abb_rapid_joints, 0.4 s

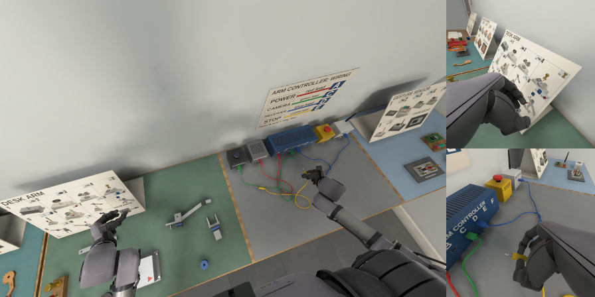R joints -44 46 110 1 -50 137, 286 -507 866, 45 28 -85, 3 -95 -30, 0, tips 16 34 108, 21 54 109, 5 45 62, -12 43 55, -28 40 51. L joints -32 23 135 -12 -68 107, 358 371 1004, 55 -30 -78, -31 -94 14, 24, tips 15 -27 124, 22 -66 125, 5 -67 125, -11 -40 66, -27 -38 60. Torso joints 565. Base. Head -18 65. Camera 218 -19 1656, 40 -13 -91, -31 -95 0
T_ROB_R: MoveAbsJ [-43.7,46.2,109.8,1.4,-49.9,137.2], vmax, fine, tool0;
T_ROB_R: g_MoveTo 0.4;
T_ROB_R: Set_thumb [15.7,34.3,107.9];
T_ROB_R: Set_index [21.5,53.9,109.2];
T_ROB_R: Set_middle [5.0,45.4,62.3];
T_ROB_R: Set_ring [-11.8,42.8,55.5];
T_ROB_R: Set_little [-27.8,40.2,51.0];
T_ROB_L: MoveAbsJ [-32.0,23.1,134.8,-12.4,-67.7,107.1], vmax, fine, tool0;
T_ROB_L: g_MoveTo 23.9;
T_ROB_L: Set_thumb [15.1,-27.5,124.5];
T_ROB_L: Set_index [22.2,-66.2,125.4];
T_ROB_L: Set_middle [5.0,-66.5,124.8];
T_ROB_L: Set_ring [-11.3,-40.3,65.8];
T_ROB_L: Set_little [-27.1,-37.8,59.5];
Set_torso [565.1];
Set_base [0.0,0.0,0.0];
Set_head [-18.0,65.0];

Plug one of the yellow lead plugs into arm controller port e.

T_ROB_R: MoveAbsJ [-38.4,50.1,104.3,10.0,-49.2,140.3], vmax, fine, tool0;
T_ROB_R: g_MoveTo 0.0;
T_ROB_R: Set_thumb [19.7,45.6,102.3];
T_ROB_R: Set_index [20.5,43.6,102.9];
T_ROB_R: Set_middle [5.0,45.4,62.4];
T_ROB_R: Set_ring [-11.9,42.7,55.5];
T_ROB_R: Set_little [-27.8,40.2,51.1];
T_ROB_L: MoveAbsJ [-31.9,23.1,134.8,-12.4,-67.7,107.1], vmax, fine, tool0;
T_ROB_L: g_MoveTo 24.3;
T_ROB_L: Set_thumb [14.3,-27.6,124.7];
T_ROB_L: Set_index [22.1,-66.6,125.9];
T_ROB_L: Set_ring [-11.4,-40.5,65.5];
T_ROB_L: Set_little [-27.3,-37.7,59.6];
